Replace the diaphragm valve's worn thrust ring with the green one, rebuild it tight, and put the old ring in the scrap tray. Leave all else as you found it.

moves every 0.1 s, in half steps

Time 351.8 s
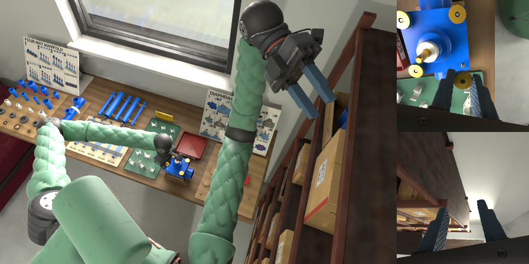C557 R559592326541513410519402495040e543708387 L465828416500600500436500423023e340760422

hold
hold
hold
L498512498
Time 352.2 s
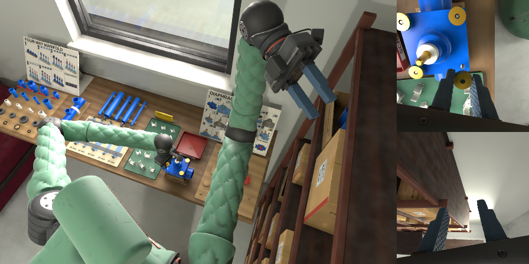C557 R559592326541513410519402495040e543708387 L465829416500600500436500423023e341760422

L498528498
L500534498
L502530498
L502524498
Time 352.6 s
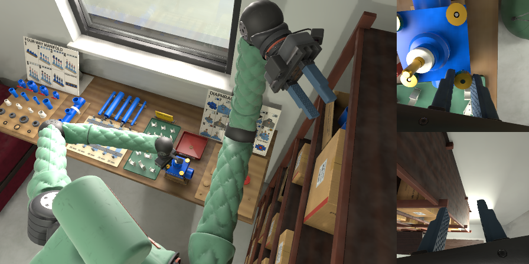C557 R559592326541513410519402495040e543708387 L465836416500600500436500423023e341763421

L501520496502500500500
L501510496
L500504498
L500500498
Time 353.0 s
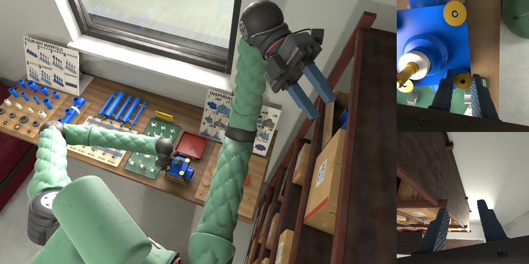C557 R559592326541513410519402495040e543708387 L465839416500600500436500423023e341764421

hold
hold
L500500498500548500500e508484512
L500500498500596500500
L500500498500616500500
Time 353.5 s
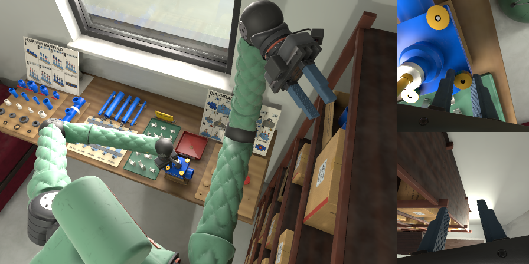C557 R559592326541513410519402495040e543708387 L465839416500600500414500449023e342761422

L500500498500614500500e512466521
L500500498500614500500
L500500498500616500500
L500500498500616500500e515470517
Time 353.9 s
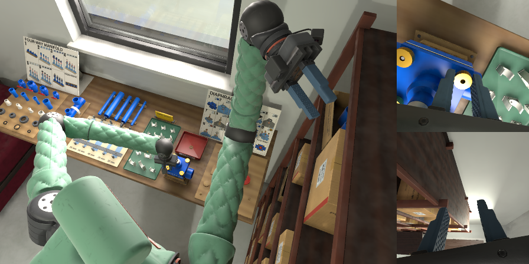C557 R559592326541513410519402495040e543708387 L465839416500600500405500531023e343754426

L500500498500616500500
L500500498500616500500
L500500498502618500500e517470518
L500500498502618500500
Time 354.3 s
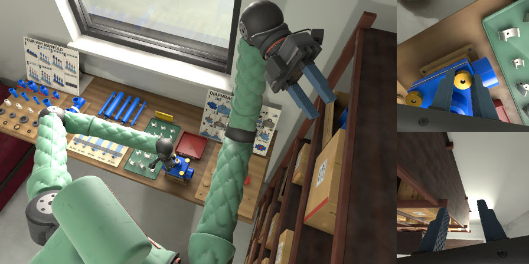C557 R559592326541513410519402495040e543708387 L465839416500600500460500592023e346747429

L500500498500616500500
L500500498500616500500e519470516
L500500498500614500500
L500500498500616500500
